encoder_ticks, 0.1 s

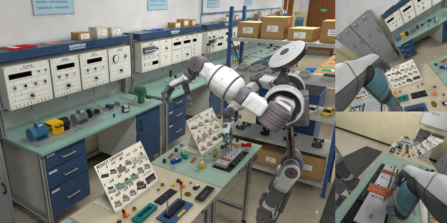R joints 89 63 -115 123 98 -35 -27, 385 -153 93, -27 3 -96, 23 97 -3, 11, tips 23 35 134, 26 77 136, 9 55 79. L joints 24 100 14 101 97 -80 13, 530 598 644, 0 0 -100, -100 0 0, 119, tips 21 14 152, 30 -130 154, 6 -130 154. Torso joints 558. Base. Camera -56 2101 1169, 37 -86 -34, -92 -40 0
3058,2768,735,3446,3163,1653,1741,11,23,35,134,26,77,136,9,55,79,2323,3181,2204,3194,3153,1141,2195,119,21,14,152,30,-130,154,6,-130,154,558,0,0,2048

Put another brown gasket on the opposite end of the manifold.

3051,2765,735,3441,3161,1658,1737,0,25,43,131,27,71,133,9,56,79,2322,3182,2204,3193,3154,1142,2195,119,21,14,152,30,-130,154,6,-130,154,558,0,0,2048
